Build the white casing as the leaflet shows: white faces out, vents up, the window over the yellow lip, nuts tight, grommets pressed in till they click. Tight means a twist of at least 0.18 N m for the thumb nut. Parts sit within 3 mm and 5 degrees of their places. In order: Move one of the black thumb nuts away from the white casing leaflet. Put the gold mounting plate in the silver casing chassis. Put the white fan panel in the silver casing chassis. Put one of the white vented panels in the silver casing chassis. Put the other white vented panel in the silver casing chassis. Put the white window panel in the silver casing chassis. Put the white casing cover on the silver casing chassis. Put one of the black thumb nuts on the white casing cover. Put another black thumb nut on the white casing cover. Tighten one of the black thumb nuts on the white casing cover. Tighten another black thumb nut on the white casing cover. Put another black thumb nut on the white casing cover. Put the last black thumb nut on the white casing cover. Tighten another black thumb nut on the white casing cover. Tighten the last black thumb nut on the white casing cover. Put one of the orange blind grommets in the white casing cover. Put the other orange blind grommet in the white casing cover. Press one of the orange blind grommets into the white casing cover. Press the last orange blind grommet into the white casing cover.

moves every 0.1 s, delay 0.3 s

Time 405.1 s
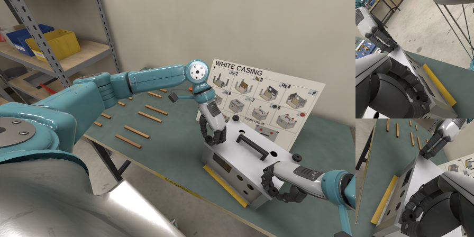C546 R564608287500600499460501592016t514530624i524562625m506561625e616565207 L527608329500600501445500584016t516470624i524439625m506438625e445566338 E539547

R500500501501540499500t500500499i500501500m500501500 L500499500500539501500t500501500i500499500m500499500
R500500501500518499500t501500499i500502500m500502500 L500499500500517501500t499501500i500498500m500498500
Rt502500500i500503500m500503500 Lt499501500i500498500m500498500
Rt502498500i500504500m500504500 Lt499503500i500496500m500496500
R500500500500498499500t502498500i500502500 L500500500500498500500t500503500i500497500m500497500e499496501
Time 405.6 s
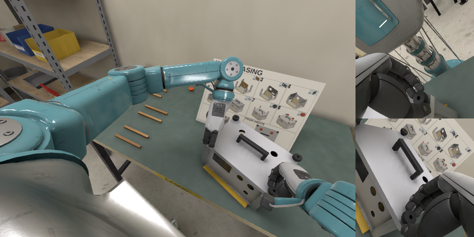C547 R564607287500600500544500590020t512527624i524563625m506562625e606579217 L527607329500600500527500596020t517472624i524437625m506437625e468561339 E539547

R500500500500481500500 L500500500500481500500
R499500500500459500500 L500500500500460500500t499501500i500499500m500499500
R500500500500446500500i500501500m500501500 L499501499500447500500t499500500
R500500500500443500500 L500500500500443500500i500499500e447503501
R500499500500445501500m500501501 L500500501499444500500m500499500
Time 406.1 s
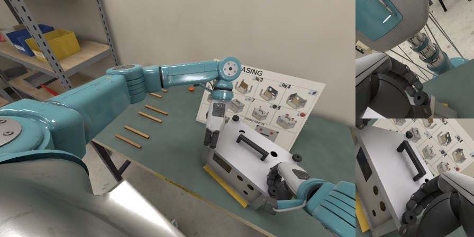C547 R563608287500600500527500596027t514525624i524566625m506566625e607578216 L527608329500600500510500600027t516475624i524433625m506433625e467560339 E539547

R501499500500447501500t501500501i500501501e510476502 L500500501499447499500
R501499500501448501500 L500499500500448499500
R501499500501449501500m500501500 L500499500500449499500
R500499500500450501500t500501500 L500500499500450499500
R500499501499449501500 L500500499500450499500e485516490
